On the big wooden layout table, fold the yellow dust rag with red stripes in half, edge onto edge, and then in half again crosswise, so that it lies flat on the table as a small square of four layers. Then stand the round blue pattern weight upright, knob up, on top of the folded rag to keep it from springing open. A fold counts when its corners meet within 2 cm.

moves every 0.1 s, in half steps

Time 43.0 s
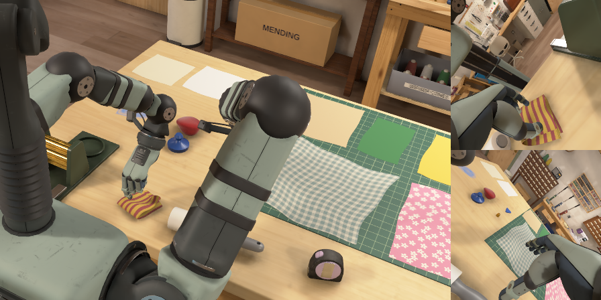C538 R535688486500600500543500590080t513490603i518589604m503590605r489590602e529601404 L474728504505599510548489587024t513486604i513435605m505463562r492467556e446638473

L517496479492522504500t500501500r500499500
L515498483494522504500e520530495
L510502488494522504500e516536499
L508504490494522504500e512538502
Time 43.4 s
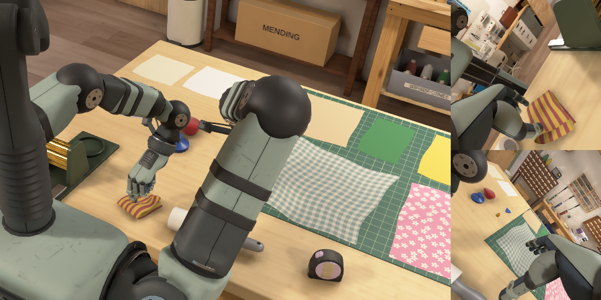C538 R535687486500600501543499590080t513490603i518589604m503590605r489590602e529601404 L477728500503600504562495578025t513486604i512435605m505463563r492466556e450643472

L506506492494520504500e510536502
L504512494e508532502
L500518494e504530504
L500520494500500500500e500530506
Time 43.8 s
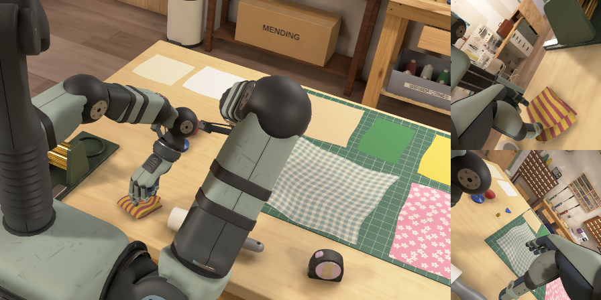C538 R535688486500600500543500590080t513490603i518589604m503590605r489590602e529601404 L478731499501600501569498573025t513486604i512435605m505463563r492466556e452648472

L500518496e498528506
L500516496e500524504
L502514494e500520502
L502512494
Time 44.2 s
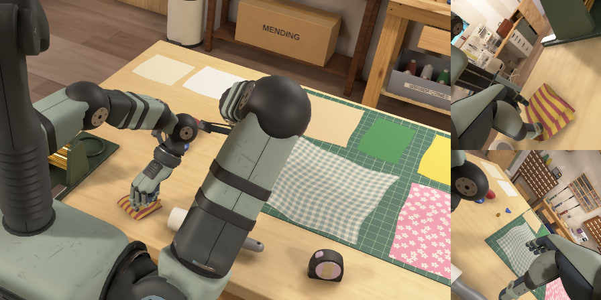C538 R535688486500600500543500590080t513490603i518589604m503590605r489590602e529601404 L479735498501600501569499573025t513486604i512435605m505463563r492466556e452652472

L500510496
L498506498
L498500496
L498490496
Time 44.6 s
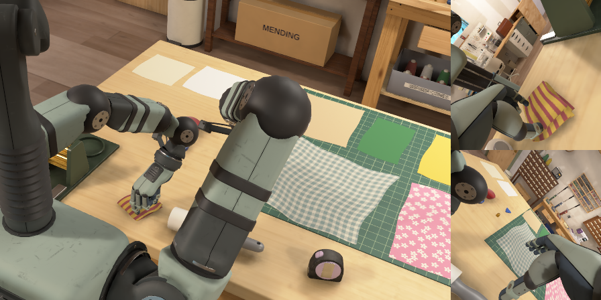C538 R535687486500600500543499590080t513490603i518589604m503590605r489590602e529601403 L479736498501600501569498573025t513486604i512435605m505463563r492466556e452653472

L498476498i501500500
L498456500502488500500
L498442500502474500500
L500450504502468500500
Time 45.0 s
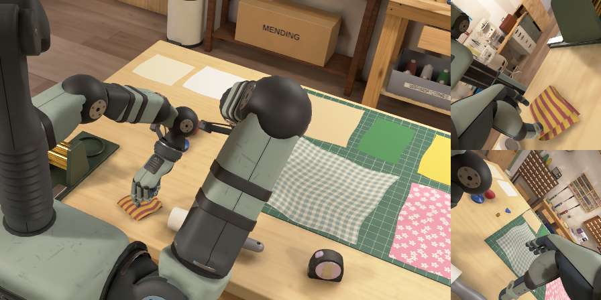C538 R535688486500600500543500590080t513490603i518589604m503590605r489590602e529601403 L480728498501600502562498578025t513486604i513435605m505463563r492466556e450647473

L504470508502466498500
L508484510504466498500
L508486510504466498500
L508486510504468500500
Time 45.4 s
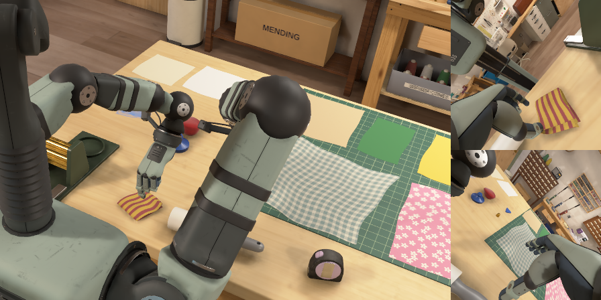C538 R535688486500600500543500590080t513490603i518589604m503590605r489590602e529601403 L481724501501600504542495591025t513486604i513435605m505463563r492466556e446645476

L506486510504468500500
L508488510504468498500
L508488510504468498500
L508488510504468498500
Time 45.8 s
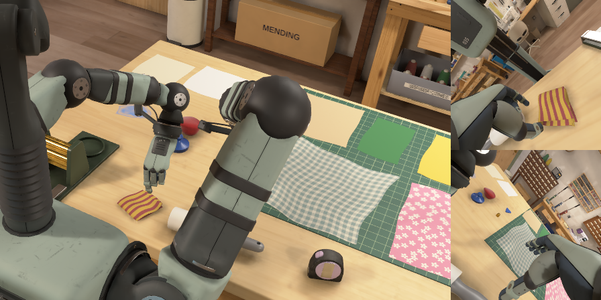C538 R534688486500600500543499590080t513490603i518589604m503590605r489590602e529601403 L483721503500600507519493598025t513486604i513435605m505463563r492466556e442644478

L508486510504466498500
L506486510504466498500
L506486508504470500500
L504490504504482500500
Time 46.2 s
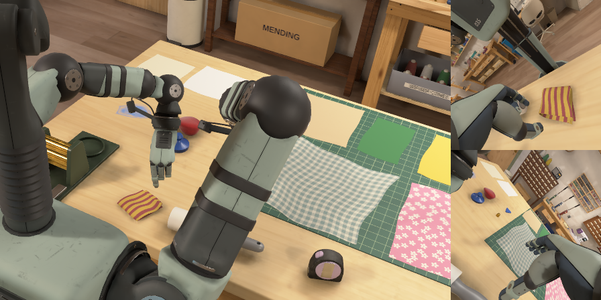C538 R534688486500600500543499590080t513490603i518589604m503590605r489590602e529601403 L485719506499600510496490599025t513486604i513435605m505463563r492466556e439642479

hold
L498500498500498500500
hold
hold
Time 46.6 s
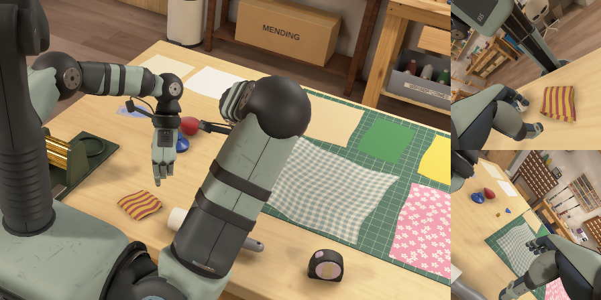C538 R535688486500600500543499590080t513490603i518589604m503590605r489590602e529601403 L486718506499599510492490599025t513486604i513435605m505463563r492466556e438641479

Lt500502501i500496501m500500503
Lt500510501i502488501m499496518
Lt500518501i504484501m499476537
Lt500520498i506481498m500456537
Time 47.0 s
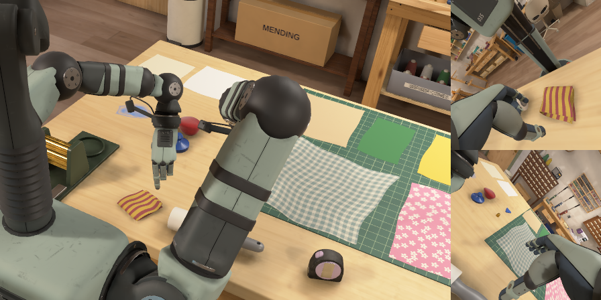C538 R534688486500600500543499590080t513490603i518589604m503590605r489590602e529601403 L485718506499599510492490599041t513495605i515424607m504460582r492466556e438641479

Lt500515498i505487498m501456524
Lm501468507
Lt500504499m501484500
hold
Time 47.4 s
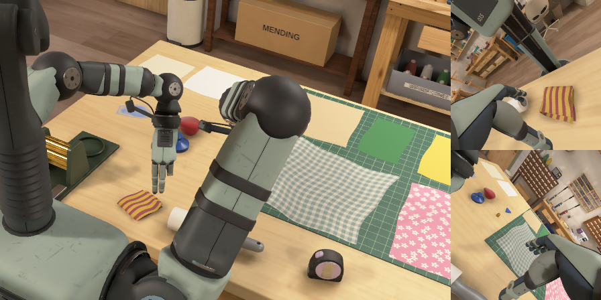C538 R534688486500600500543499590080t513490603i518589604m503590605r489590602e529601403 L485718506499599510492490599081t512510603i520411604m505414606r492466556e438641479

hold
L500496508500484498500t500494501i500501500m500502500
L501492516498470498500t500490501i500505501m500506500
L499492522498462498500t500488501i500508501m500510500
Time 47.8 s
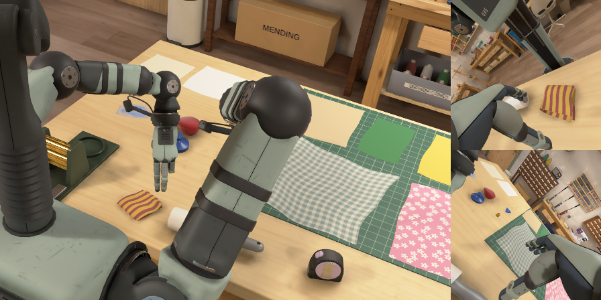C538 R535688486500600500543499590080t513490603i518589604m503590605r489590602e529601403 L486718508499600510482490598080t513505604i520413605m505413605r492466556e437642481

L499492522498462498500t500489500i500510500m500511500
L501492522498462498500t500489500i500510500m500511500
L501492522498462498500t500489500i500510500m500511500
L503492522498462498500i500510500m500511500
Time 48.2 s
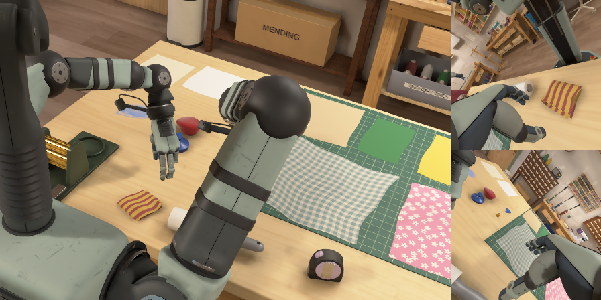C538 R534688486500600500543499590080t513490603i518589604m503590605r489590602e529601403 L486717513497600507456492589053t513492604i520426605m505427605r492466556e432643483

L501492522498462498500t500493500i500511500m500507500
L501492520498462498500i500505500m500505500
L501490520498462498500t500497500i500504500m500504500
L501490520498462498500t500494499i500503499r500500499
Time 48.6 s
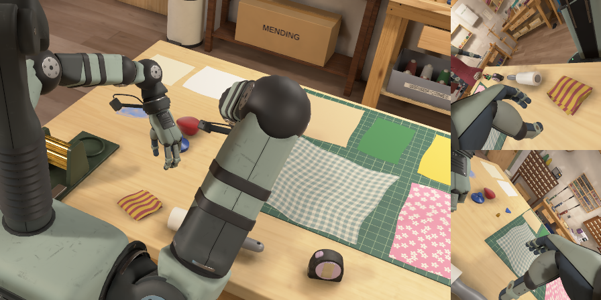C538 R534688486500600500543499590080t513490603i518589604m503590605r489590602e529601403 L486715518497600504433495574038t513485604i520435605m505435605r492466556e427642485

L501492522500462498500t500501500i500501500m500501500r500501500
L501492522498462498500t500498500i500502500m500502500
L501494522498462498500t500502500i500500501m500500501
L499496526498462496500m500500501
